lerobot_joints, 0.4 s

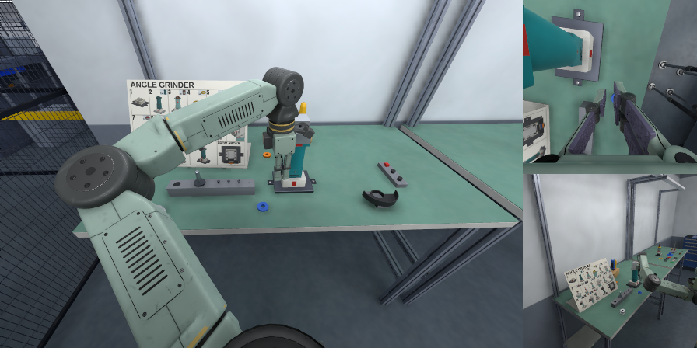R joints -60 108 72 104 68 98 24, 692 22 126, 5 -5 -100, -95 -30 -4, 12. Torso joints 621. Base. Head 9 39. Camera 241 13 482, 77 12 -63, 15 -99 0
{"j1.pos": -59.8, "j2.pos": 108.4, "j3.pos": 72.2, "j4.pos": 103.6, "j5.pos": 68.0, "j6.pos": 98.0, "j7.pos": 23.8, "grip.pos": 10, "t1.pos": 620.7, "forward.pos": 0.0, "left.pos": 0.0, "turn_left.pos": 0.0, "pan.pos": 8.5, "tilt.pos": 38.9}

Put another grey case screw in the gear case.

{"j1.pos": -68.4, "j2.pos": 103.8, "j3.pos": 74.2, "j4.pos": 99.0, "j5.pos": 71.9, "j6.pos": 98.5, "j7.pos": 34.3, "grip.pos": 10, "t1.pos": 620.7, "forward.pos": 0.2, "left.pos": -0.2, "turn_left.pos": 0.0, "pan.pos": 8.5, "tilt.pos": 38.9}
